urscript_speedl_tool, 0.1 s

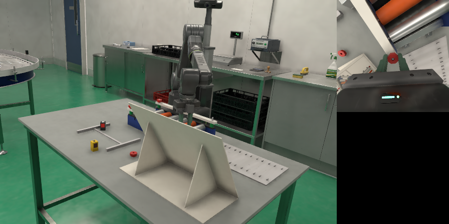R 101 454 1196, 0 100 0, 94 0 35, 29. Base. Camera 569, 2 31 95, 100 -6 0

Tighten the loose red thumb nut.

speedl(in_tool([0.000, 0.000, 0.000, 0.00, 0.00, 0.00]), a=5)
rq_move(153)
set_base([0.000, 0.000, 0.00])
